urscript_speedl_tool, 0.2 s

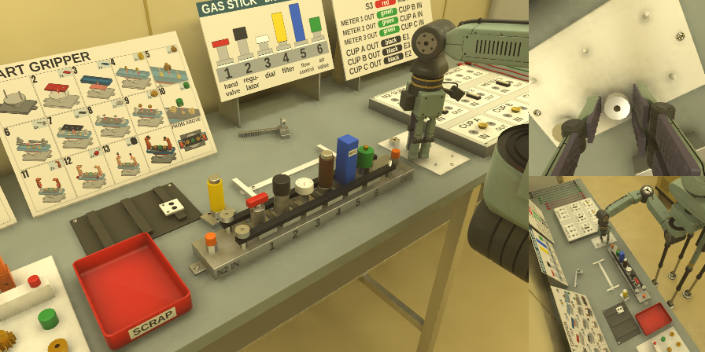R 329 500 866, 0 100 0, 11 0 -99, 31. Base. Camera 526, -2 55 84, 100 4 0

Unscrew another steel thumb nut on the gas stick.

speedl(in_tool([-0.005, 0.001, -0.030, 0.01, 0.00, 0.05]), a=5)
rq_move(176)
set_base([0.000, 0.000, 0.00])
